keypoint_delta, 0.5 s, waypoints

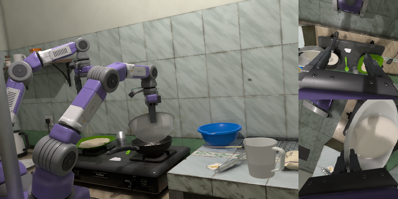R -10 255 1337, 0 100 0, -12 0 99, 13. L -311 94 1382, 0 100 0, -84 0 54, 94. Camera 459, -1 12 99, 99 11 0

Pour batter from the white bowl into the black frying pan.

R500498499498500517502499490 L500500500
